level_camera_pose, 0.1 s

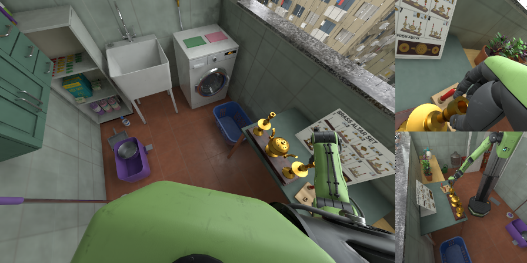R 604 675 177, -2 100 -8, 91 -1 -41, 23, tips 15 30 124, 24 67 125, 4 67 124, -10 41 61. Base. Camera 978, 0 88 48, 100 0 0
R651669294498600492591499459023t500500500i500500500m500500500r500500500 B500500500

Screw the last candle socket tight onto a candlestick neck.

R651669294500600499571499430008t505538481i497477492m501479491r500501497
